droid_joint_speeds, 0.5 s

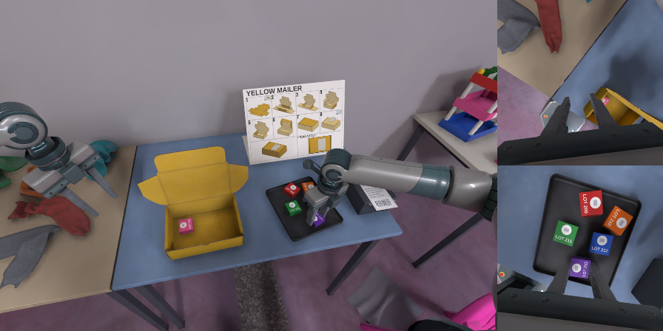R joints 49 56 -74 109 63 -79 35, 504 -330 800, 0 1 -100, 30 -95 -1, 42. L joints 104 52 -118 110 97 -64 -80, 563 278 992, 0 -14 -99, 72 -69 10, 50. Torso joints 788. Base. Camera 134 -17 1513, 67 -15 -73, -21 -98 0

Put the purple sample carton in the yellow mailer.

[0.17, -0.10, 0.09, 0.17, 0.13, -0.29, 0.25, 0.72, 0.00, 0.00, 0.00, 0.00, 0.00, 0.00, 0.00, 0.61, 0.000, 0.000, 0.000, 0.000]
